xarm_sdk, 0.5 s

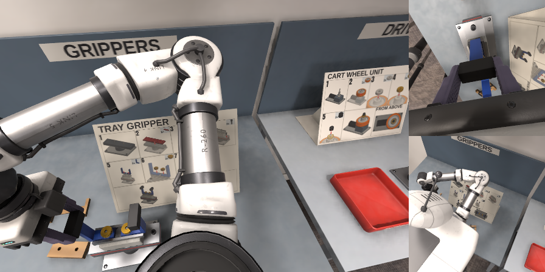R 393 262 216, 1 -18 -98, 100 9 0, 49. Base. Camera 249 -5 626, 67 -5 -74, -7 -100 0
arm.set_servo_cartesian([393.5, 261.9, 216.4, -179.8, 10.3, 95.3])
arm.set_gripper_position(379)
base.move(0.0, 0.0, 0.0)

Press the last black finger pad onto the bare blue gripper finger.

arm.set_servo_cartesian([393.5, 262.0, 207.3, -179.8, 10.3, 95.3])
arm.set_gripper_position(302)
